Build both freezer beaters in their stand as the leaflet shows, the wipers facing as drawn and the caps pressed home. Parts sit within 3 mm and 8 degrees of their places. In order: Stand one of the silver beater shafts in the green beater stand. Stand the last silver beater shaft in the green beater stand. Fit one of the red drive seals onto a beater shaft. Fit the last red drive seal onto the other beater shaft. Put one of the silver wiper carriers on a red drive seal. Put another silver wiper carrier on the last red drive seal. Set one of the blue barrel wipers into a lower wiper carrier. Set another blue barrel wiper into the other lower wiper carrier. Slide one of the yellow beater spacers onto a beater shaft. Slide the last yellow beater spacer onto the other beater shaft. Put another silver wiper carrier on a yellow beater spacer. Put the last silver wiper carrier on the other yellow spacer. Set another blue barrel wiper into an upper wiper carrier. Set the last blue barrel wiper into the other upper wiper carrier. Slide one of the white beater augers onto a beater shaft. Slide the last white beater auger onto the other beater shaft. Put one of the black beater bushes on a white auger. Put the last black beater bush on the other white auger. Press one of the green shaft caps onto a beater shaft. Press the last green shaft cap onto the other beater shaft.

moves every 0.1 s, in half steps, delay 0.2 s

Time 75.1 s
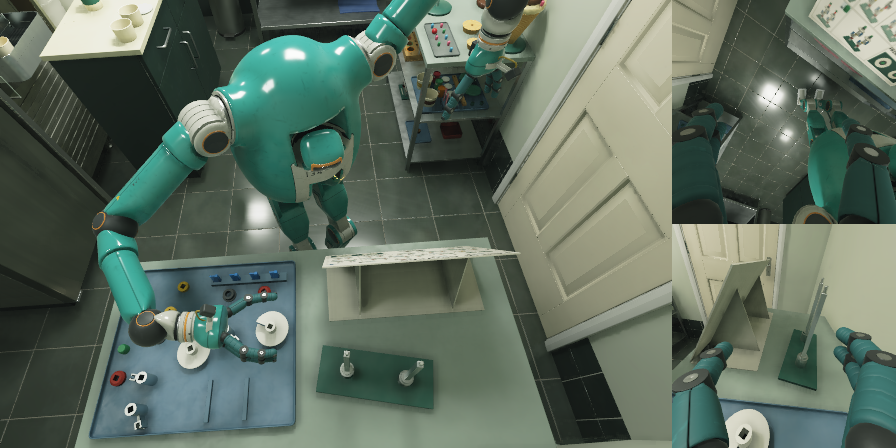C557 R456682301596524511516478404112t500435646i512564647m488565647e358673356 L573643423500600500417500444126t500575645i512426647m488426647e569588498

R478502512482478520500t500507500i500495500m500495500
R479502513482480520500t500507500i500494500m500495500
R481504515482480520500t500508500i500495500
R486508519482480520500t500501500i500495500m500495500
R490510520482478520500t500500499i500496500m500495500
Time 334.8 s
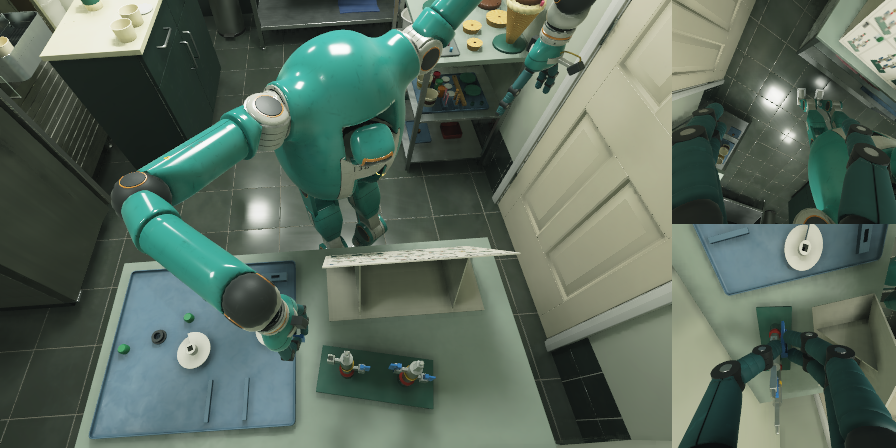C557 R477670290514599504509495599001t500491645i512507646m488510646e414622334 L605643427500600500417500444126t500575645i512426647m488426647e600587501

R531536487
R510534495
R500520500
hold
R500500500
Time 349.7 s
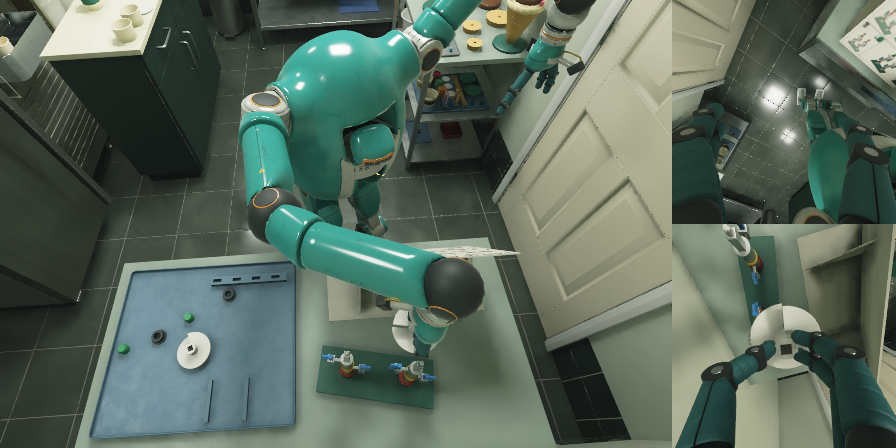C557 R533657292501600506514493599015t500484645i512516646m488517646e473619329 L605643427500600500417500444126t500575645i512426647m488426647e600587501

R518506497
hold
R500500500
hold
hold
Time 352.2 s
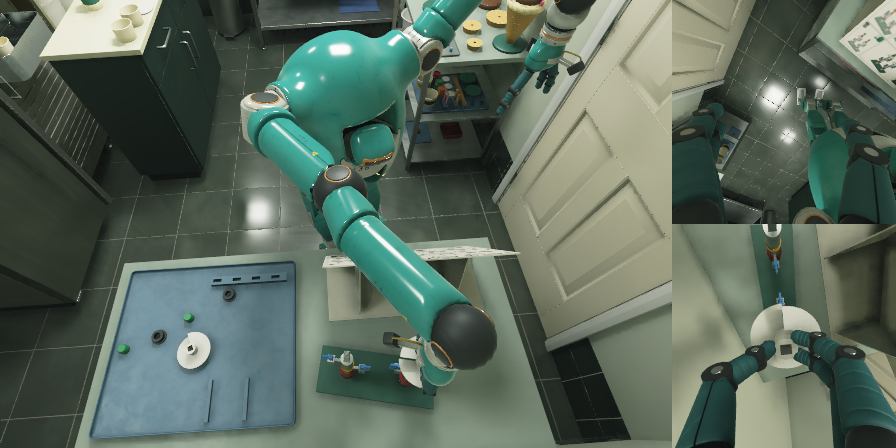C557 R532660279502600506517494598015t500484645i512515646m488517646e495619339 L605643427500600500417500444126t500575645i512426647m488426647e600587501

R501504498
R499508497
R499508497e478504485
R500506500e465504477
R500506500e478504485
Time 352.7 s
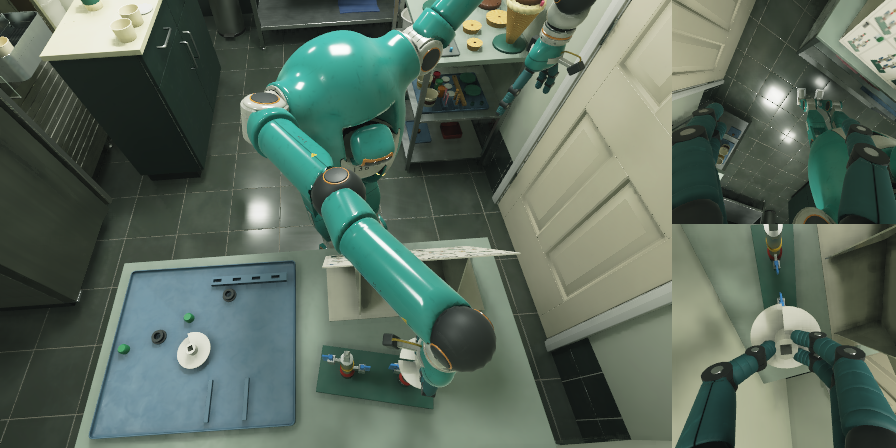C557 R532661278502600506517494598015t500484645i512515646m488517646e493619337 L605643427500600500417500444126t500575645i512426647m488426647e600587501

R500508500e494502494
R502508501e494502494
R502506501
hold
hold
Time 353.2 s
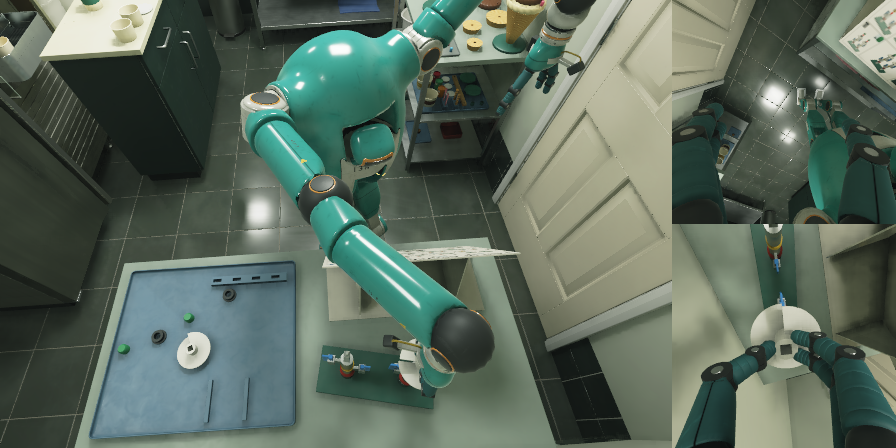C557 R532663278502600505517494598015t500484645i512515646m488517646e488620335 L605643427500600500417500444126t500575645i512426647m488426647e600587501

hold
R500500500
hold
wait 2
R499502502
R501504504
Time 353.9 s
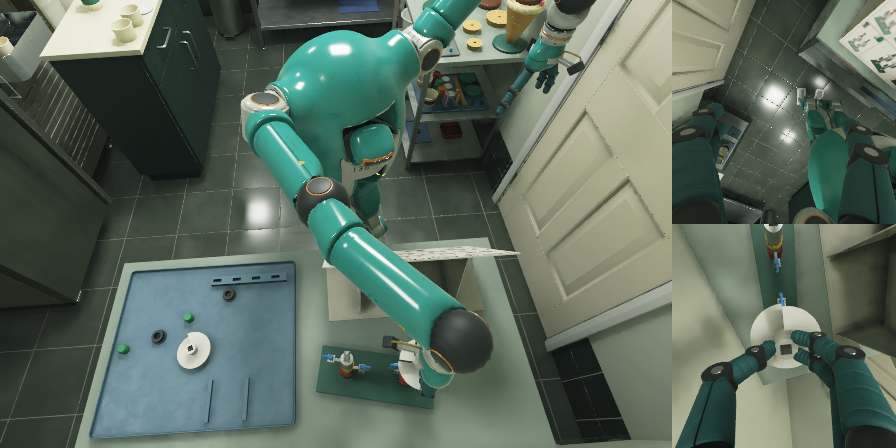C557 R532663278502600506517494598015t500484645i512515646m488517646e488621334 L605643427500600500417500444126t500575645i512426647m488426647e600587501

R499506502
hold
R502504501
R502504501
R499504502
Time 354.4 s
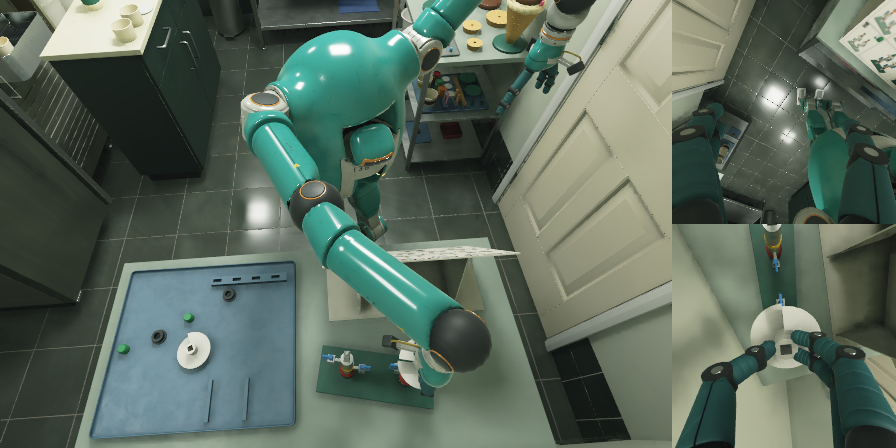C557 R532664279502600505517494598015t500484645i512515646m488517646e485621333 L605643427500600500417500444126t500575645i512426647m488426647e600587501

R498504499
R498504499
R500504500
R500504500
R500506500
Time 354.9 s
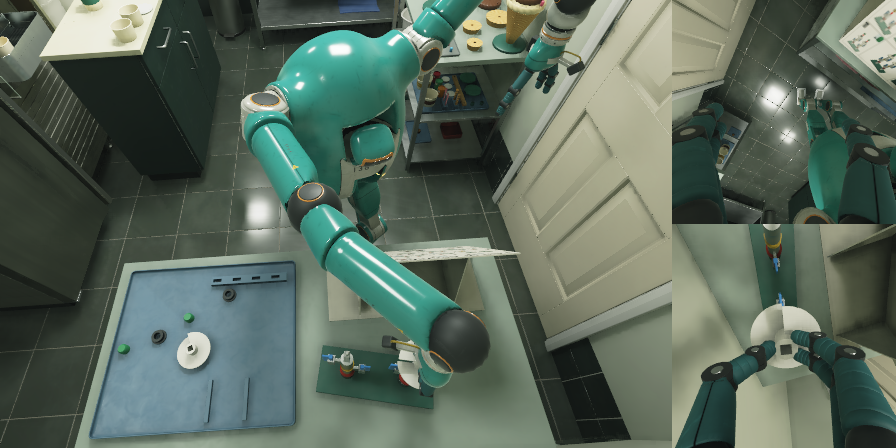C557 R532666279502600506517494598015t500484645i512515646m488517646e484622332 L605643427500600500417500444126t500575645i512426647m488426647e600587501

R500508500
R500508500
R500510500
R499510502
R499512502
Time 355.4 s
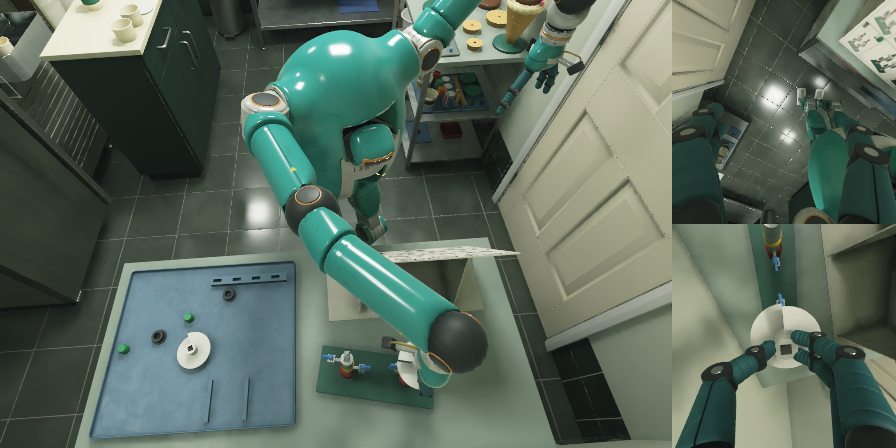C557 R532668279502600505517494598015t500484645i512515646m488517646e483623331 L605643427500600500417500444126t500575645i512426647m488426647e600587501

R498510499
R498510499
R500510500
R502510501
R502510501
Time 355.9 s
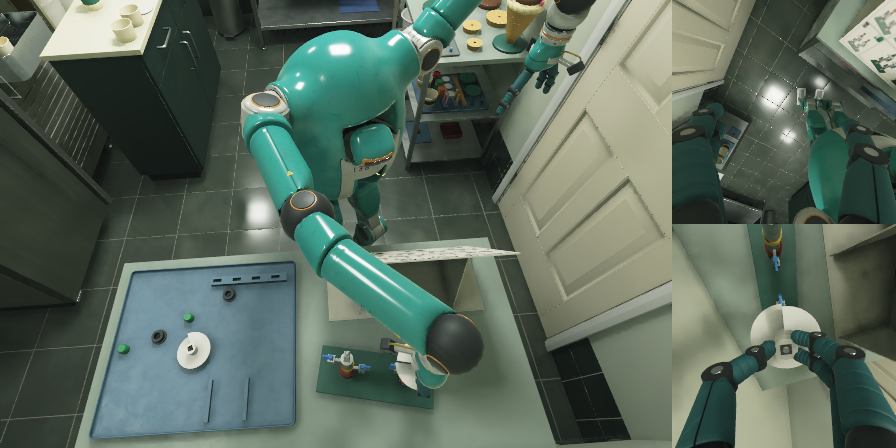C557 R532671279502600505517494598015t500484645i512515646m488517646e481625330 L605643427500600500417500444126t500575645i512426647m488426647e600587501

R500512500
R500512500500498500500
R500510500
R502510501
R500510500
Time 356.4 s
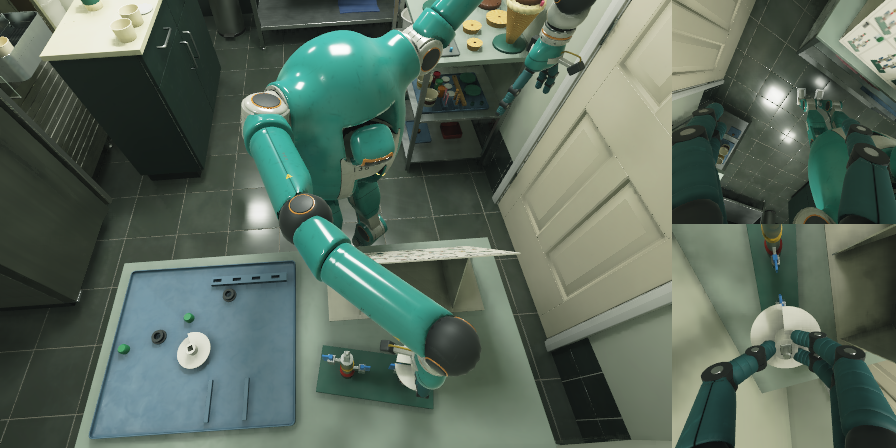C557 R532674279502600506516494599015t500484645i512515646m488517646e480626330 L605643427500600500417500444126t500575645i512426647m488426647e600587501

R500510500
R498510499
R498510499
R500510500
R500510500
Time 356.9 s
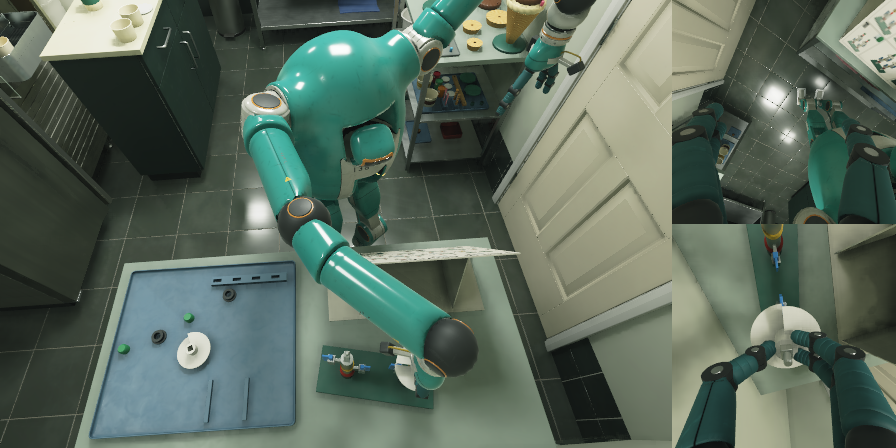C557 R532677279502600505516494599015t500484645i512515646m488517646e479628329 L605643427500600500417500444126t500575645i512426647m488426647e600587501

R500500500
hold
hold
hold
hold
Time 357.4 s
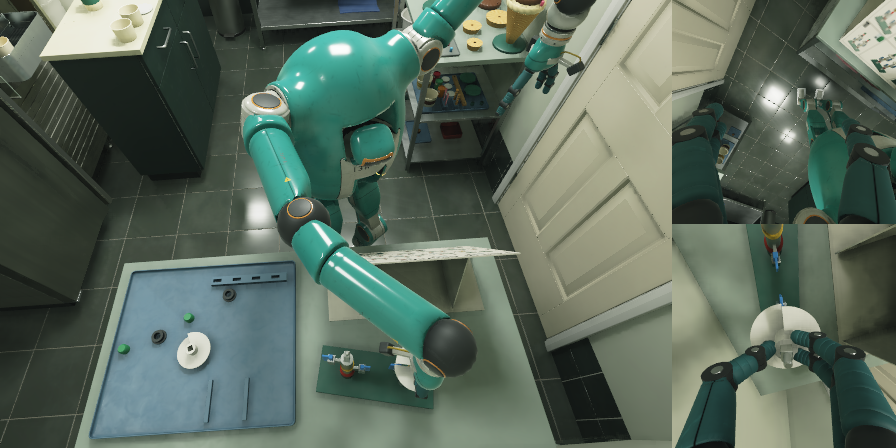C557 R532677279502600505516494599015t500484645i512515646m488517646e479628329 L605643427500600500417500444126t500575645i512426647m488426647e600587501

hold
Rt500512496i500490497m500488496
Rt500503499i500498499m500497499
Rt500499500i500501500m500501500
Rt500498500i500502500m500502500
Rt500497500i500503500m500503500
Rt500495500i500505500m500505500
Rt500490500i500511500m500510500
Rt500492500i500512500m500508500
